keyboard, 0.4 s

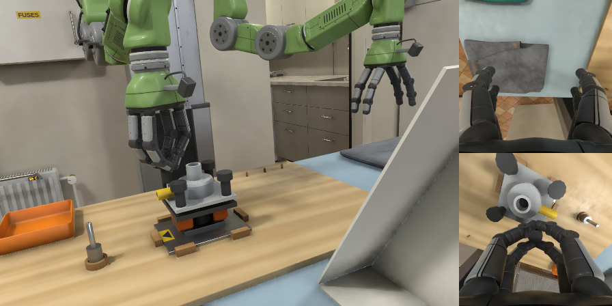R -123 148 554, 0 100 0, -64 0 -77, 0, tips 19 -3 145, 18 6 146, -18 4 145, -18 -5 145. L 366 127 836, 0 100 0, -91 0 -41, 126, tips 18 74 147, 18 -74 147, -18 -74 147, -18 74 147. Base. Camera 280, -2 25 97, 100 9 0

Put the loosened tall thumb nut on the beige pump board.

R> r20 e19
